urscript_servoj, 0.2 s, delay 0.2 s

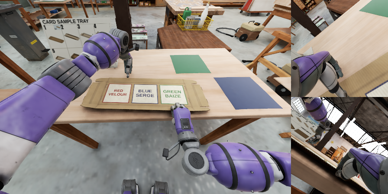R joints 63 53 -97 134 -57 -86 99, 420 -120 863, 75 3 -66, 66 4 75, 0, tips 15 41 124, 20 53 125, 5 53 125, -12 52 122. L joints 101 12 -57 42 49 -78 25, 684 128 876, -32 -1 -95, -95 -1 32, 44, tips 14 16 121, 20 -41 116, 5 -44 116, -11 -45 114. Torso joints 400. Base. Camera 172 3 1273, 62 3 -78, 4 -100 0
servoj([1.1019, 0.9249, -1.6925, 2.3449, -0.9968, -1.5016, 1.7292]) # right
rq_move(255) # right
set_thumb([0.015, 0.041, 0.124]) # right
set_index([0.020, 0.053, 0.125]) # right
set_middle([0.005, 0.053, 0.125]) # right
set_ring([-0.012, 0.052, 0.122]) # right
servoj([1.7604, 0.2135, -0.9942, 0.7383, 0.8606, -1.3663, 0.4301]) # left
rq_move(139) # left
set_thumb([0.014, 0.016, 0.121]) # left
set_index([0.020, -0.041, 0.116]) # left
set_middle([0.005, -0.044, 0.116]) # left
set_ring([-0.011, -0.045, 0.114]) # left
set_torso([0.400])
set_base([0.000, 0.000, 0.0000])

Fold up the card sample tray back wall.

servoj([1.0788, 0.9147, -1.7053, 2.3088, -1.0749, -1.5100, 1.7604]) # right
set_thumb([0.018, 0.076, 0.106]) # right
set_index([0.019, 0.039, 0.119]) # right
set_middle([0.005, 0.044, 0.121]) # right
set_ring([-0.012, 0.048, 0.120]) # right
servoj([1.7270, 0.2131, -0.9918, 0.7096, 0.8540, -1.3257, 0.4094]) # left
rq_move(140) # left
set_index([0.020, -0.041, 0.115]) # left
set_middle([0.005, -0.044, 0.115]) # left
set_base([0.000, 0.000, 0.0001])
